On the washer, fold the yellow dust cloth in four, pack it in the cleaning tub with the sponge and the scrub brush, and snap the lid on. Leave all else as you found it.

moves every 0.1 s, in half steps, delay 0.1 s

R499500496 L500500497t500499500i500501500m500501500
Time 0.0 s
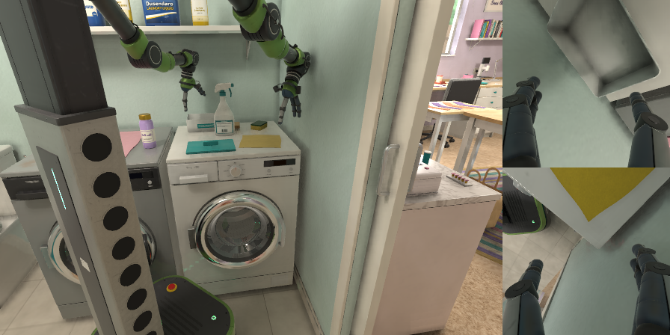C524 R542573537500600500559500581126t500425646i512574647m488574647e509486482 L421571634513588546444545430126t500575645i512426647m488426647e396509539

R499502498502500499500 L499500493t500491500i500509500m500509500
R500508500503500497500 L499502487t500488500i500512500m500512500
R500518503509500495500 L501504470499500496500t500489500i500511500m500511500
R498528504513500491500 L500508452498500494500t500489500i500511500m500511500
R495540504521498487500 L502510432498500491500t500489500i500511500m500511500
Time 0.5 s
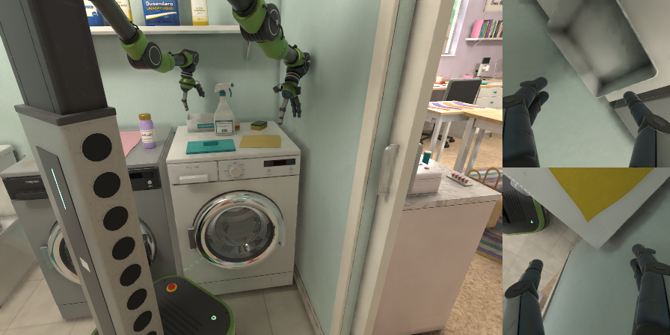C524 R542574537501600502559498581126t500425646i512574647m488574647e508490481 L421571632514588546444545430107t500563646i512438647m488438647e395511536

R493548498524498485500 L503512418496500490500t500489500i500511500m500511500
R488554489528498483500 L503512410497500487500t500489500i500511500m500511500
R482558476530498482500 L503514407497500487500t500489500i500511500m500511500
R474558459530500482500 L504514404497500487500t500489500i500511500m500511500
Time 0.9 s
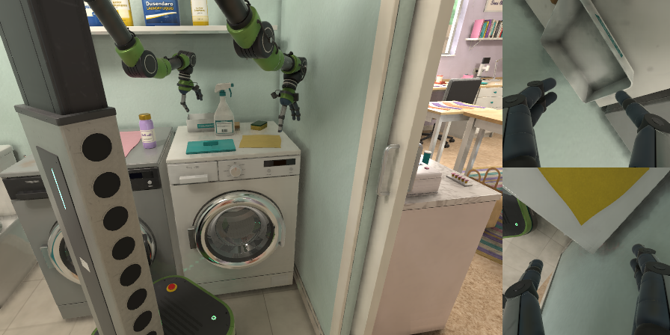C524 R541581538509599514558483580126t500425646i512574647m488574647e501505470 L422573620519588544447547429081t500550646i512452647m488452647e392520525

R467558444528500483500 L508516403498498489500t500489500i500511500m500511500
R464552428525500483500 L509514401498498489500t500489500i500512500m500512500
R462546419522500486500 L512514402499496490500t500488500i500512500m500512500
R463542412516500488500 L512514402501496492500t500488500i500512500m500512500
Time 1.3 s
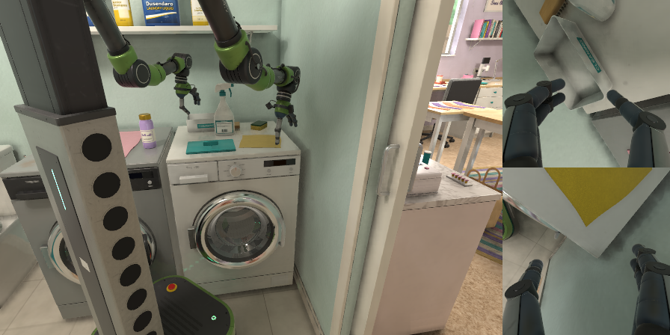C524 R537590530518594528555467576126t500425646i512574647m488574647e490521452 L423575606524587544451549428055t500536646i512465647m488465647e388526511

R464538410513502491500 L512514402502496493500t500496499i500503499m500503499
R464536410509502492500 L515514402503494492500t500487497i500510498m500510498
R464534410508502493500 L516512403503494492500t500497499i500502499m500502499
R465534408506504495500 L516512403505492493500t500489497i500509498m500509498
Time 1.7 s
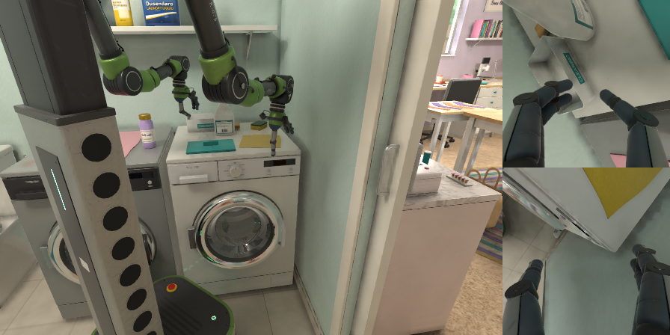C524 R531595516523591535554459573126t500425646i512574647m488574647e480529436 L425577591526585545455552428033t500525644i512475646m488475646e384531498

R468534409 L516512403506492495500t500501501i500501501m500501501
R471536409502504499500 L519512403506492495500t500495499i500504500m500504500
R471536409499504498500 L521512402506492495500t500489497i500509498m500509498
R472538410497506500500 L526512405505490496500t500503502i500499501m500499501
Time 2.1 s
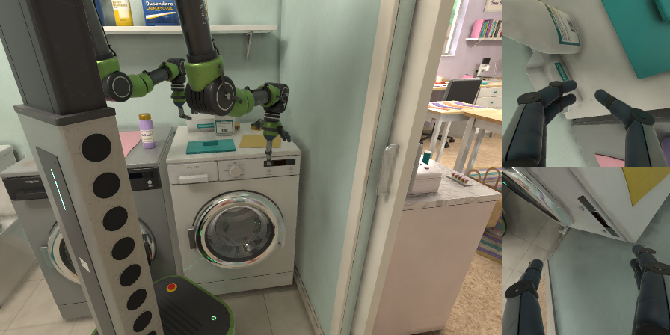C524 R527601503525590536554456572126t500425646i512574647m488574647e472532424 L428578576527583549460556427025t500520644i512479646m488479646e379533484

R472540410497506500500 L533512407505490496500t500506502
R473546412496508501500 L543514415503488497500
R475548413494508502500 L555514423503488497500
R474552416493508504500 L567514436502486499500i500499500m500499500
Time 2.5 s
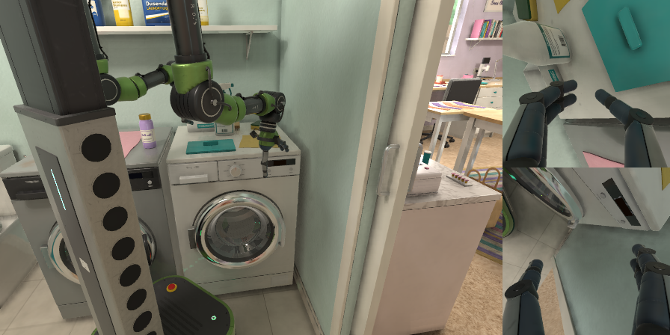C524 R522606489526590534557457570126t500425646i512574647m488574647e466533414 L434579562525581553465558427028t500523645i512478647m488478647e375533477

R477554419494508505500 L577514449497486500500
R477560422492510507500 L586512465496486501500
R477562422491510508500 L594510479494488502500
R477564425490510506500 L595510494493488501500
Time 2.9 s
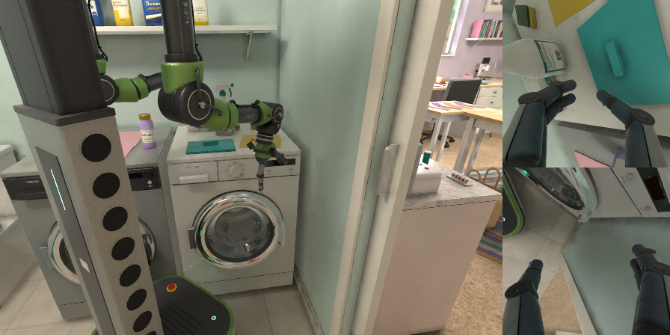C524 R519614476525592529561462569126t500425646i512574647m488574647e461533409 L446581555520582554470558424030t500524645i512477647m488477647e378533480

R477566425488510508500 L595508505491490502500
R477568428489512509500 L594508513490488501500
R478570429489512509500 L594508516491490502500
R476570430489512509500 L595508518490490501500
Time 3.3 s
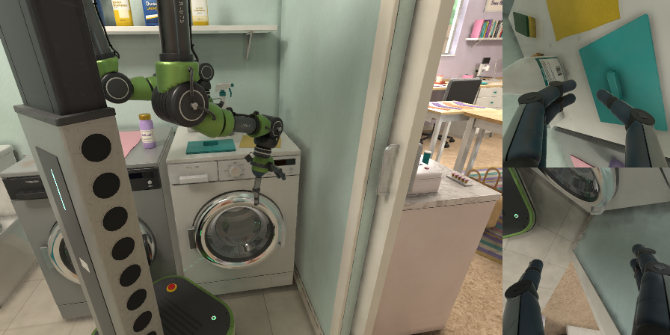C524 R515624465522595523567468567126t500425646i512574647m488574647e459532407 L460582555516584552475554420030t500524645i512477647m488477647e390531489

R476572433488512511500 L595506518491490502500
R475572435489514512500 L595506518490490501500
R475572435488514513500 L595506518490488501500
R473572436488514513500 L594508519490488501500
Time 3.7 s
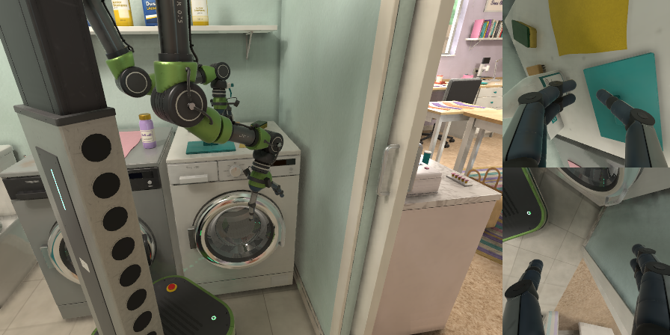C524 R512635454518597516573476564126t500425646i512574647m488574647e459533409 L475583558512587548479550416030t500524645i512477647m488477647e403527498

R472572437488514513500 L595508518490488501500
R471570443488516513500 L590508517490490501500
R471562446489516515500 L584506517491492502500
R475550456491512511500 L567506513493494501500
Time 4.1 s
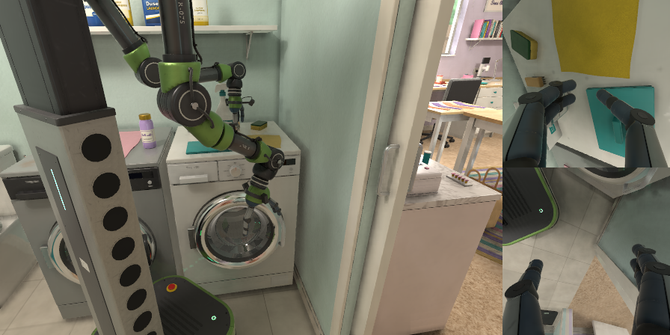C524 R508646445511599509579486559126t500425646i512574647m488574647e463533412 L490584561508589544484545412030t500524645i512477647m488477647e418519506

R481536466494510508500 L549504510494494500500
R486524478 L528504505
R492512488497504503500
R495506494
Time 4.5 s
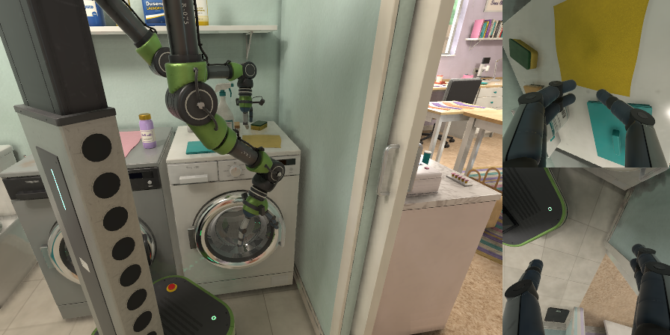C524 R505651439507600505583491556126t500425646i512574647m488574647e465533413 L498584563506591542486542410030t500524645i512477647m488477647e424514509

R497504497498500501500
R499502498 L500500500
hold
hold
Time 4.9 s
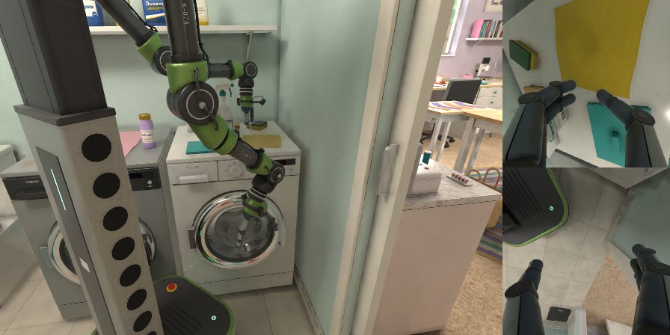C524 R504652439506600504583492555126t500425646i512574647m488574647e465533414 L498584563506591542486542410030t500524645i512477647m488477647e425513510

L496500501
L491500502 B501499497
L484502506500498500500 B501499495
L477502510500496500500 B502498492
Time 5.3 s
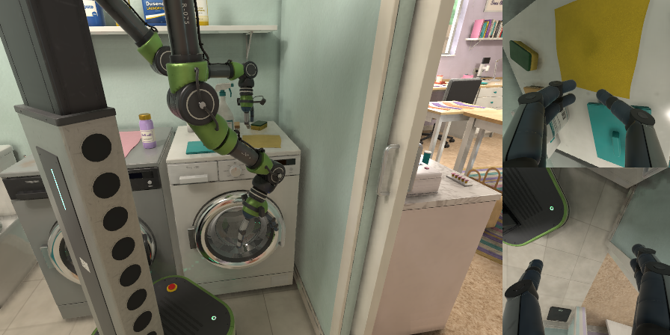C524 R505651438506600504583492555126t500425646i512574647m488574647e466533413 L498584563507591542486542410030t500524645i512477647m488477647e425514510

L466502513500494500500 B502497490
L456502517500494500500 B503496487
L449504521501492502500 B503496485
L443500523501492502500 B504496482
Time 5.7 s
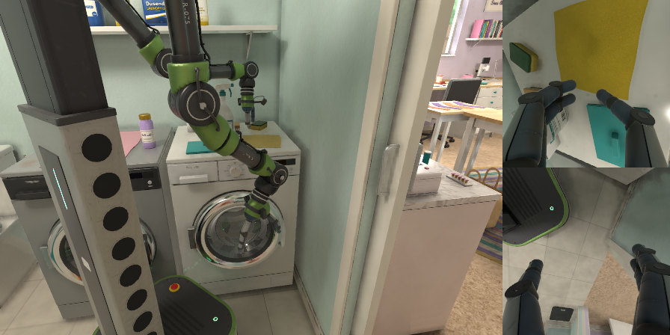C524 R507651435507600504585492552126t500425646i512574647m488574647e467533411 L499584562507591542486542410030t500524645i512477647m488477647e426516509

L436502527500490500500 B504495481
L430504529500488500500 B505495480
L426504530500488500500 B505494478
L423504533500488500500 B505494477
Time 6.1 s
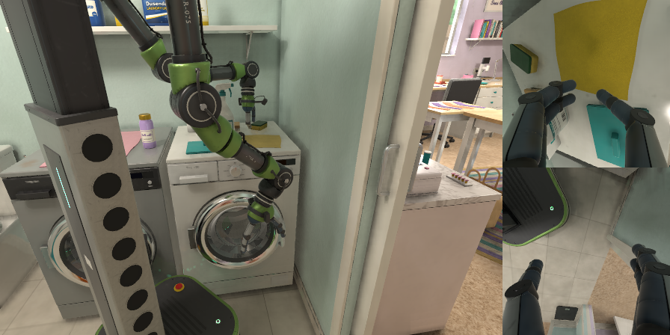C524 R510651429507600503588492547126t500425646i512574647m488574647e468533408 L500584562507591542485542411030t500524645i512477647m488477647e426520508

L418504534500488500500 B505494476
L417504535500486500500 B506494476
L415502537501486502500 B506494476
L417504535501486502500 B505494476
